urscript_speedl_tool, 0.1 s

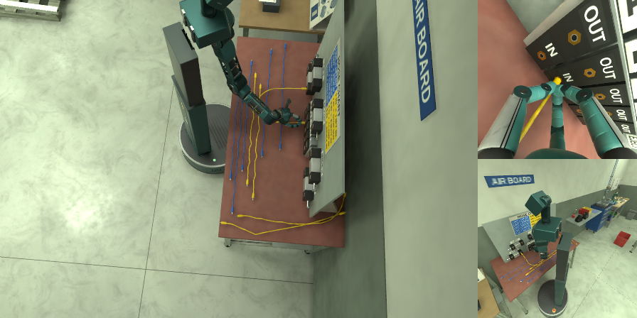R 417 2066 891, 87 47 -10, 13 -44 -89, 0, tips 0 -10 152, -1 0 149, -10 6 154. Base. Camera 2122, 3 95 30, 100 -3 0

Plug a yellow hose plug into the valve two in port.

speedl(in_tool([-0.004, -0.001, -0.012, 0.00, 0.00, 0.00]), a=5)
rq_move(220)
set_thumb([0.000, 0.000, 0.000])
set_index([0.000, 0.000, 0.000])
set_middle([0.000, 0.000, 0.000])
set_base([0.000, 0.000, 0.00])
